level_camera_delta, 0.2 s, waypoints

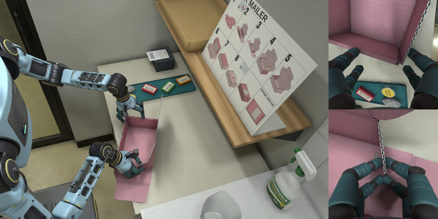R -50 1075 543, 59 80 11, 19 0 -98, 0, tips 18 -7 129, 19 7 130, -19 5 129, -19 -6 129. L -89 1030 789, 26 97 2, -96 26 -10, 78, tips 18 47 131, 19 -48 130, -19 -46 131, -19 46 131. Base. Camera 1906, 4 78 63, 100 -6 0

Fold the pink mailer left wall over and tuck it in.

R501501500500500500500t500507497i498487494m500489494r500512494 L501494502500503505496t500499500i500504502m500500500r500500500 B500500500
